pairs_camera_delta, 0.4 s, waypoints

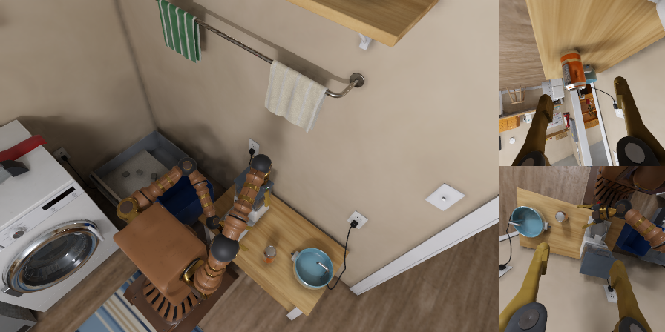R 29 115 1139, -6 58 82, -76 -55 34, 100. L -9 373 1451, 80 48 37, 21 -79 57, 100. Camera 1998, 5 -57 -82

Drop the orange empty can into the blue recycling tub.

R: position x=+1 y=-1 z=+0 rotation rx=-0.2 ry=+0.4 rz=-1.2 | L: position x=+38 y=+34 z=-4 rotation rx=-0.7 ry=+7.3 rz=+1.2
